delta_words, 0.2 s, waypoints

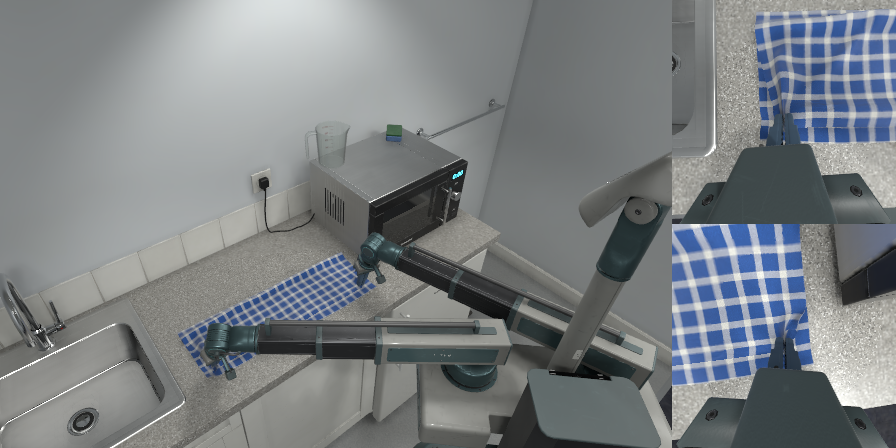R 94 1179 1146, -12 96 26, 91 1 41, 2. L -356 1166 806, -26 90 34, 76 -2 65, 3. Camera 2107, 0 62 78, 100 0 0

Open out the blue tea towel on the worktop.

R right 0 ccw 1 close 2 L right 0 tipaway 0 open 2
